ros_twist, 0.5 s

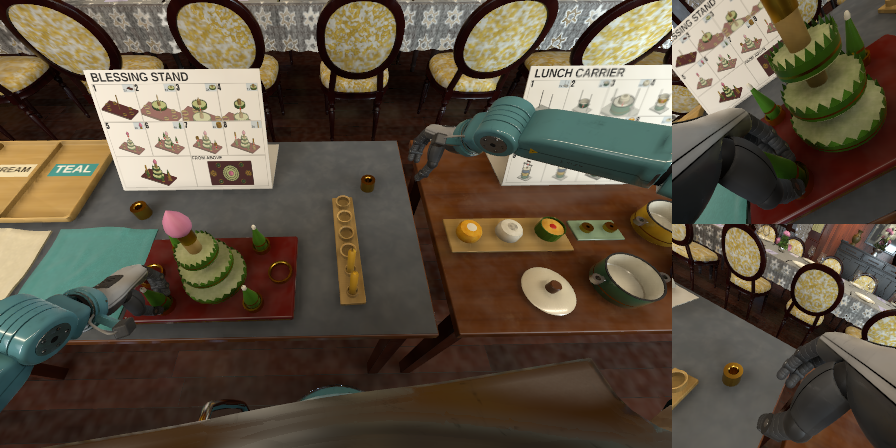R 571 -260 153, 4 31 -95, 99 -12 0, 46, tips 15 17 124, 21 78 125, 4 77 125. L 368 312 57, -2 -12 -99, -100 0 2, 20, tips 15 -29 124, 22 -63 125, 4 -65 125. Base. Head -8 55. Camera 121 -10 609, 57 -8 -82, -14 -99 0

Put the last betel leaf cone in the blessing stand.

right_twist: {linear: {x: 0.000, y: 0.000, z: 0.000}, angular: {x: 0.00, y: 0.00, z: 0.00}}
right_gripper: {position: 0.046}
right_thumb: {thumb_x: 0.000, thumb_y: 0.000, thumb_z: 0.000}
right_index: {index_x: 0.000, index_y: 0.000, index_z: 0.000}
right_middle: {middle_x: 0.000, middle_y: 0.000, middle_z: 0.000}
left_twist: {linear: {x: 0.000, y: 0.000, z: 0.000}, angular: {x: 0.00, y: 0.00, z: 0.00}}
left_gripper: {position: 0.024}
left_thumb: {thumb_x: -0.001, thumb_y: 0.035, thumb_z: 0.009}
left_index: {index_x: 0.001, index_y: -0.021, index_z: 0.006}
left_middle: {middle_x: -0.002, middle_y: -0.019, middle_z: 0.006}
cmd_vel: {linear: {x: 0.000, y: 0.000}, angular: {z: 0.000}}
head: {pan: 0.00, tilt: 0.00}
